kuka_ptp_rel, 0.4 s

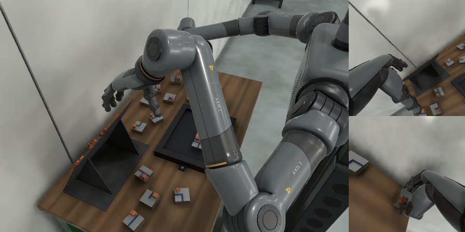R joints 54 51 -60 62 59 -42 29, 750 -348 32, 0 0 -100, 100 1 0, 41, tips 15 17 123, 26 75 125, 6 75 124, -13 40 62. L joints 21 75 16 126 76 -99 37, 494 352 375, 0 0 -100, -100 0 0, 96, tips 17 13 122, 29 -106 123, 6 -107 125, -18 -107 121. Torso joints 688. Base. Camera 194 770 836, 30 -65 -70, -91 -41 -1

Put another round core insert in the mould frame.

R: PTP_REL {A1 -1.23, A2 10.23, A3 0.96, A4 17.90, A5 6.04, A6 -2.26, A7 -5.96}
R: GRIP(26.0)
R: SET_ring({ring_x -0.1, ring_y 0.7, ring_z -4.5})
L: PTP_REL {A1 0.12, A2 0.03, A3 -0.30, A4 -0.10, A5 -0.08, A6 0.13, A7 0.01}
